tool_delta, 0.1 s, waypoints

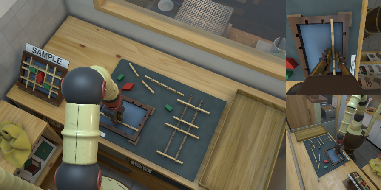R -147 1306 530, 0 100 0, -45 0 -89, 17. Camera 1352, -1 89 45, 100 2 0

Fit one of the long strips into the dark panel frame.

R501500495500500500500
